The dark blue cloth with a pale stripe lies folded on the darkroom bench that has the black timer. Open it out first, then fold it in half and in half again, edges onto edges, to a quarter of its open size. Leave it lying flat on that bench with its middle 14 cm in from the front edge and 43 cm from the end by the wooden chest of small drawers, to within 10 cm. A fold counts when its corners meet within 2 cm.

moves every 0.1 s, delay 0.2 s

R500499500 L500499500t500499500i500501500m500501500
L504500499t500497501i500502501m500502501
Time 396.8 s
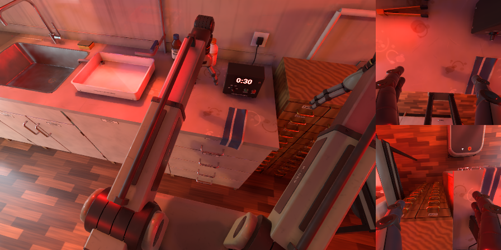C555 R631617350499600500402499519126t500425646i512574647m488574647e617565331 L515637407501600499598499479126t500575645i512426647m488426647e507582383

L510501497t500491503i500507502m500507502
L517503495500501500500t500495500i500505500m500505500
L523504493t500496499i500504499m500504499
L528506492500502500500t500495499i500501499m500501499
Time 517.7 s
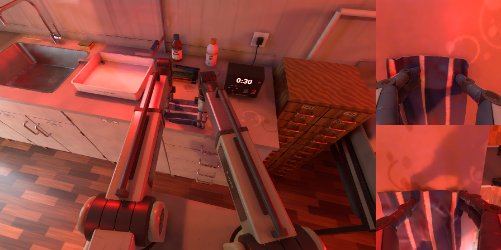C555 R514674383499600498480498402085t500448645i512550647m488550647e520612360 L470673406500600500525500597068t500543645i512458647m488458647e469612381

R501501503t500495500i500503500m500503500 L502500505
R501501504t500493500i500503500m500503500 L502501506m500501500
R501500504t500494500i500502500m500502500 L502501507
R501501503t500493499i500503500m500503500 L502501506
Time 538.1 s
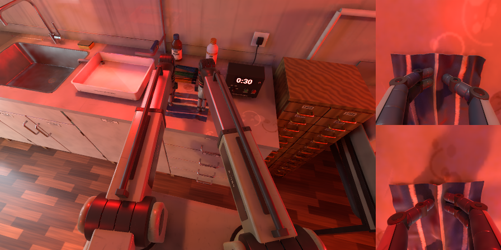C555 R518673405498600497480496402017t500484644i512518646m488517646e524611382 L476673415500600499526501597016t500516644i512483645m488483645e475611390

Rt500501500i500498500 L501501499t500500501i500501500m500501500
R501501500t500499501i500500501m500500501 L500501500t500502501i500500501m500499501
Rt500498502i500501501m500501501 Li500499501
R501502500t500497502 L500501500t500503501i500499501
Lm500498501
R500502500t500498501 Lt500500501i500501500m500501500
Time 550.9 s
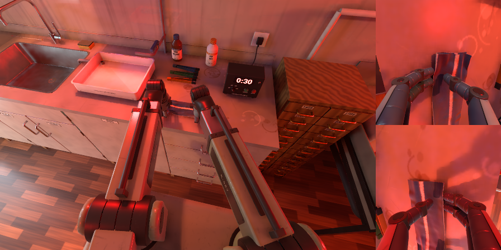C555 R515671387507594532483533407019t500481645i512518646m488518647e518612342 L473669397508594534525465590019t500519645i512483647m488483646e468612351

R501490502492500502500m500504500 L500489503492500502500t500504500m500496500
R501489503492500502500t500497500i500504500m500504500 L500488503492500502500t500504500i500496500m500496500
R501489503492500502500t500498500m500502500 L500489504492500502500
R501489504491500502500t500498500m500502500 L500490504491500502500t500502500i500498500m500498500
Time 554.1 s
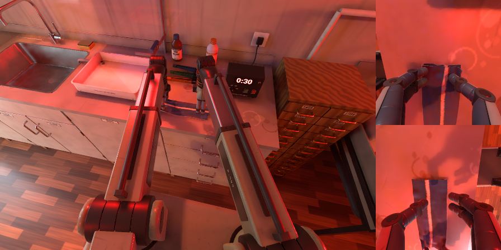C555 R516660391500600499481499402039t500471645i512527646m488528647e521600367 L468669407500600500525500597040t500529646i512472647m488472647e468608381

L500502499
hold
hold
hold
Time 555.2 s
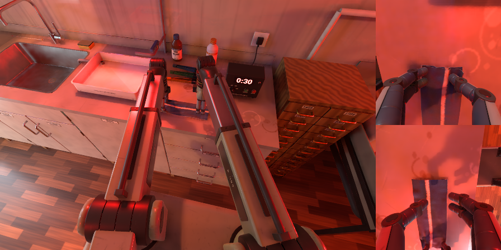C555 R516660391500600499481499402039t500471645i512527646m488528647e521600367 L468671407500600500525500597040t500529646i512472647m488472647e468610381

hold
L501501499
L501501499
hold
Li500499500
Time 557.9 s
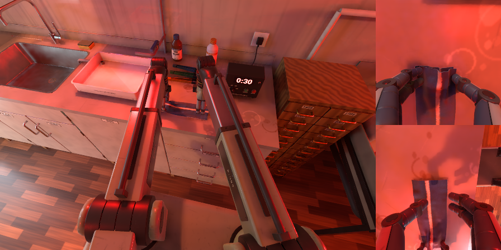C555 R516660391500600499481499402039t500471645i512527646m488528647e521600367 L468672410500600500525500597054t500534645i512462646m488464646e468611384

Lm500502500
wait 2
Lt500501500i500501500m500500501
L501500502t500504500i500498500m500497500
Lt500508500i500494501m500493500
L501501503t500508500i500493501m500492500
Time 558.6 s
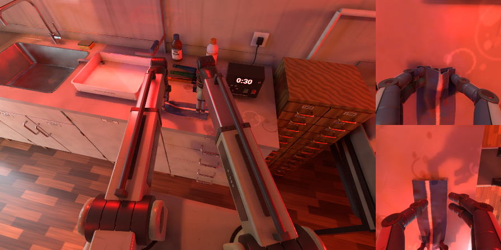C555 R516660391500600499481499402039t500471645i512527646m488528647e521600367 L468672410500600500525500597050t500534645i512466646m488467646e468611384

L501500503t500507500i500492501m500492500
L501501503i500492500m500493500
Li500492500m500494500
L501501502i500493500m500498500
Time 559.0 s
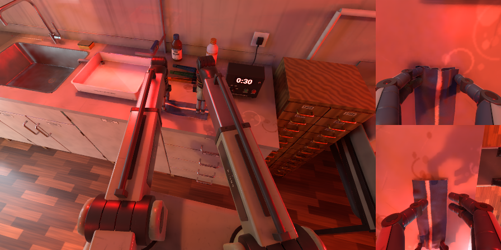C555 R516660391500600499481499402039t500471645i512527646m488528647e521600367 L468672411500600500525500597064t500542645i512462646m488460647e468611385

hold
L500500501i500496501
Lm500501500
Li500498501
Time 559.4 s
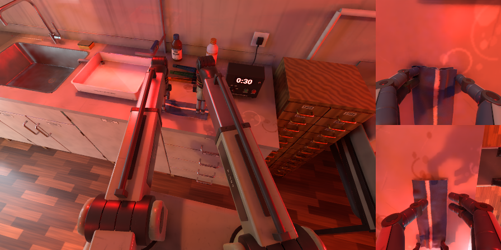C555 R516660391500600499481499402039t500471645i512527646m488528647e521600367 L469672412500600500525500597071t500544645i512456646m488456646e469611386

Li500499501
Li500500501
hold
Li500501500
R500499501500502500500 L500499500
R498499502500505500500 L501496500i500501500
R496499502500509500500 L501492500i500502500
R494500502500512500500 L500488499
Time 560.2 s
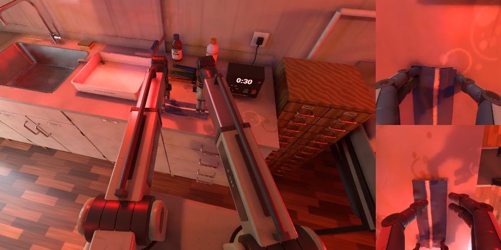C555 R516660391500600499481499402039t500471645i512527646m488528647e521600367 L469672412500600500525500597071t500544645i512455647m488456646e469611386

R494500502500514501500 L500486499
R493499503500515501500 L499485499
R492499503500517500500 L499485500
R491499504500518500500 L499484500
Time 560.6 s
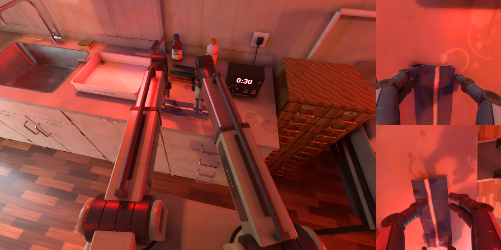C555 R514660392500600499468499405039t500471645i512527646m488528647e520600368 L469669412500600500525500597070t500544645i512456647m488456646e468608386

R491499504500519500500 L499483500
R491498504500520500500 L497482500
R491498504500521500500 L496482501501500500500
R491499504500522501500 L495483500
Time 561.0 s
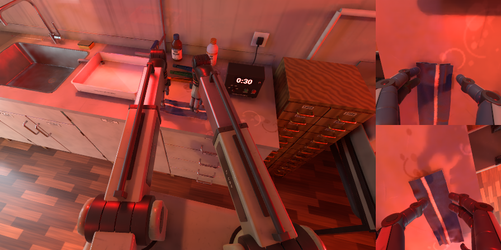C555 R511660393499600499449499414039t500471645i512527646m488528647e518600370 L468664412500600500525499597070t500544645i512457647m488456646e468604386

R491499505500523501500t500499500i500501500 L494482499
R491499505500523500500 L493481499
R490499506500523500500 L492482499
R490499505500523500500 L492482499
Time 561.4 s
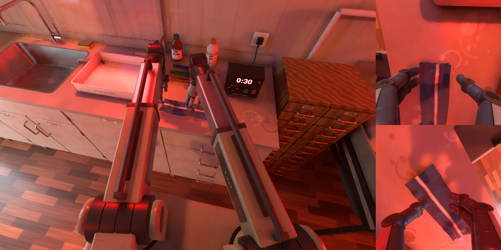C555 R508660395499600499428499431039t500471645i512528646m488528647e515600371 L467657412500600501525499597070t500544645i512457647m488456646e467599385

R490499505500523501500 L491482498
R490499504500523501500 L489482498
R491499504500522500500 L487483498
R491499504500522500500 L486484497
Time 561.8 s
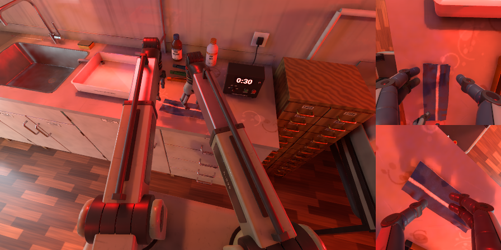C555 R504660397499600499411498454040t500471645i512528647m488528647e512600373 L464651411501600501525499597070t500544645i512457647m488456646e464594385

R491499504500521500500 L487485496
R491499504500520500500 L487486496
R492499504500519500500 L487487496
R492498504500518500500 L487489497
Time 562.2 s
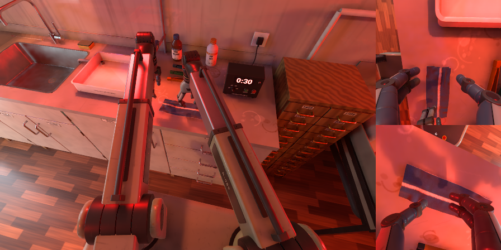C555 R501660399498600500402498480040t500471645i512528647m488528647e509600375 L459646411501600501525498597070t500544645i512457647m488456646e460589384

R493498504500517501500m500501500 L488490497
R493498504500515501500 L489490498
R494499503500514500500 L489490498
R495499503500512500500 L490491498
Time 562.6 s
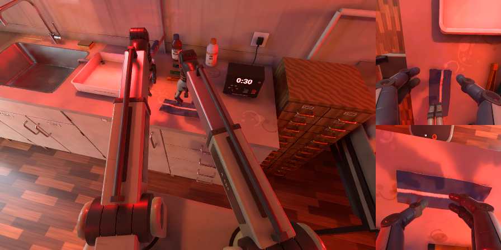C555 R498660401498600500400498503040t500471645i512528647m488528647e507600377 L454642409501600501525499597070t500544645i512457647m488456646e456586384

R497499502500509500500 L493493498
L496496499
R500499500500502500500
hold
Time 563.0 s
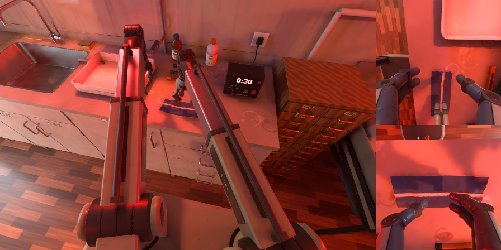C555 R496660402498600500402498518040t500471645i512528647m488528647e505600378 L450639409501600501525499597070t500544645i512457647m488456646e453583383

hold
R500502499
R500505499
R500508499
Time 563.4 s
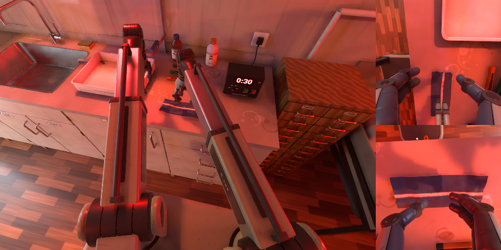C555 R496660402498600500402498520040t500471645i512528647m488528647e505600378 L450639409501600501525499597070t500544645i512457647m488456646e453583383

R500510500
R500512500
R500513500
R500513500
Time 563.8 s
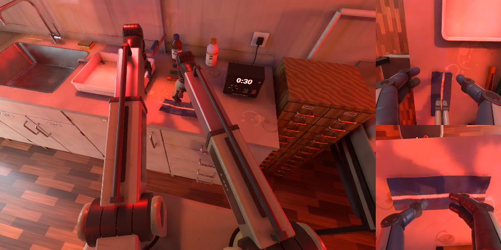C555 R496663402498600500402498520040t500471645i512528647m488528647e505602378 L450639409500600501525499597070t500544645i512457647m488456646e453583383

R500513500
R500513500
R500512500
R500510499
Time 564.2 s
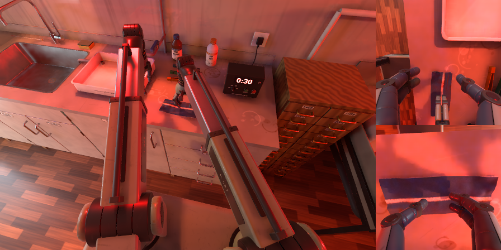C555 R495668402498600500402498520040t500471645i512528647m488528647e505606378 L450639409500600501525499597070t500544645i512457647m488456646e453583383

R500508499
hold
hold
hold
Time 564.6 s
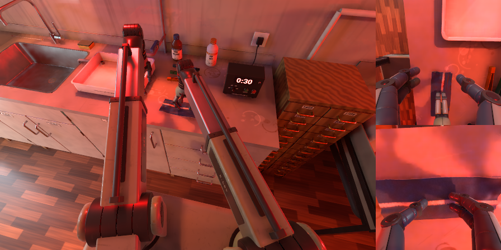C555 R495672402498600500402498520040t500471645i512528647m488528647e504610378 L450639409500600501525499597070t500544645i512457647m488456646e453583383

hold
R500500500
R500501500
R500502500
R500502499
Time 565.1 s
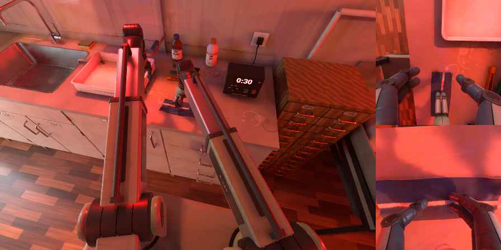C555 R495672402498600500402498520040t500471645i512528647m488528647e504610378 L450639409500600501525499597070t500544645i512457647m488456646e453583383

R501502499
R501502499
R501502500
R500502500
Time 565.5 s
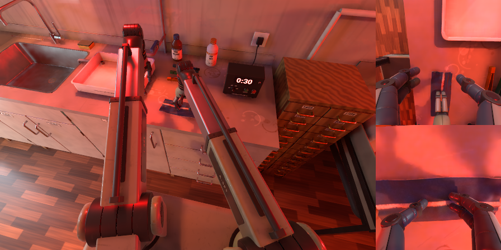C555 R495673402498600500402498520040t500471645i512528646m488528647e504611378 L450639409500600501525499597070t500544645i512457647m488456646e453583383

L501499500
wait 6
Rt500499500
hold
Rt500499501
hold
hold
hold
hold
Rt500503500i500498500m500498500
R501501499t500506498i500496499m500496499
Rt500510498i500493499m500493499
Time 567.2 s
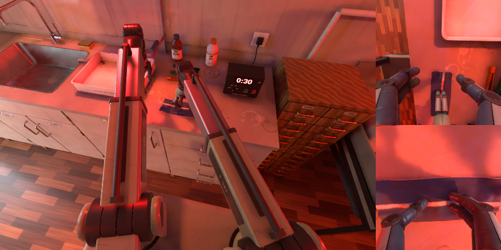C555 R495673402499600500402499520040t500471646i512528646m488528647e504611378 L450639409500600501525499597070t500544645i512457647m488456646e453583383

R500502500
Rt500507499i500495499m500494499
Ri500496499
Rt500501500i500497500m500497500
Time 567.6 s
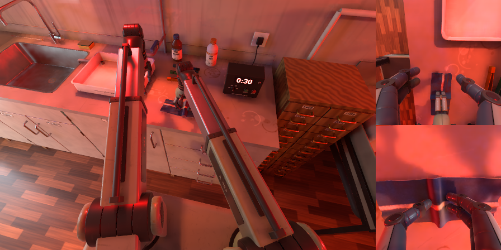C555 R495673402498600500402498520026t500479644i512522646m488523646e504611378 L450639409500600501525499597070t500544645i512457647m488456646e453583383

R501501499t500499501i500499501m500499501
Rt500498501i500501501m500500501
R501502500i500501501
R501502500t500498501m500501501
Rt500497502i500502501m500502501
Rt500499501i500500501m500500501
Rt500502500i500497500m500497500
Rt500505499i500495499m500495499
R501501500t500506498i500494498m500494498
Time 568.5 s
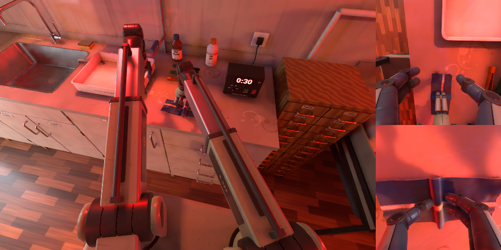C555 R495673402498600500402498520021t500481644i512520646m488520646e504611378 L450639409500600501525499597070t500544645i512457647m488456646e453583383

Rt500506499i500495499m500495499
R500501499t500504499
R500501499i500497500m500497500
Rt500503500i500497500m500497500
